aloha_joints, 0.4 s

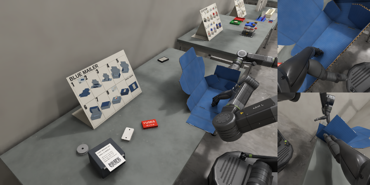R joints 14 49 -15 89 110 -81 -86, 376 -265 783, 1 40 -92, 3 92 40, 28, tips 56 104 75, 27 143 97, 5 149 107, -18 145 98, -40 123 85. L joints 52 33 -80 132 27 -97 77, 314 55 804, -16 3 -99, -97 19 16, 96, tips 61 16 111, 21 -104 124, 4 -106 123, -13 -107 122, -28 -104 102. Torso joints 270. Base. Camera 198 1049 1550, 48 -64 -60, -79 -61 1
[0.905, 0.570, -1.397, 2.304, 0.475, -1.686, 1.344, 1.00, 0.061, 0.016, 0.111, 0.021, -0.104, 0.124, 0.004, -0.106, 0.123, -0.013, -0.107, 0.122, -0.028, -0.104, 0.102, 0.249, 0.858, -0.255, 1.549, 1.927, -1.412, -1.494, 0.29, 0.056, 0.104, 0.075, 0.027, 0.143, 0.097, 0.005, 0.149, 0.107, -0.018, 0.145, 0.098, -0.040, 0.123, 0.085, 0.270, 0.000, 0.000, 0.000]

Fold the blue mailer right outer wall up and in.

[0.899, 0.569, -1.399, 2.280, 0.495, -1.676, 1.337, 1.00, 0.061, 0.015, 0.111, 0.021, -0.105, 0.125, 0.004, -0.107, 0.124, -0.012, -0.107, 0.122, -0.028, -0.104, 0.103, 0.252, 0.860, -0.258, 1.552, 1.922, -1.411, -1.490, 0.31, 0.055, 0.104, 0.074, 0.027, 0.144, 0.096, 0.005, 0.155, 0.099, -0.018, 0.145, 0.098, -0.040, 0.123, 0.085, 0.270, 0.000, 0.000, 0.000]
